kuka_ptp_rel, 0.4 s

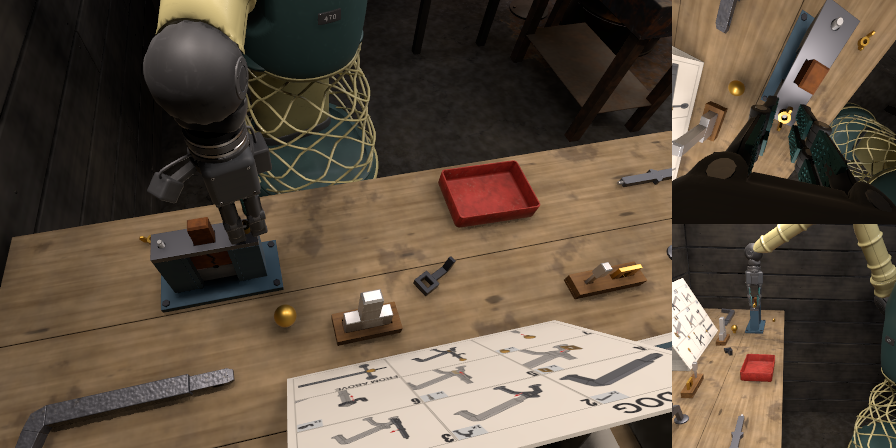R joints 150 -9 -26 100 23 -58 59, 722 -376 155, 0 0 -100, -100 4 0, 26. Torso joints 431. Base. Camera 1058 -406 629, -48 25 -84, 43 90 1

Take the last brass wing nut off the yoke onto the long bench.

PTP_REL {A1 -1.00, A2 -1.16, A3 -1.33, A4 0.19, A5 2.35, A6 -0.21, A7 6.32}
GRIP(1.5)
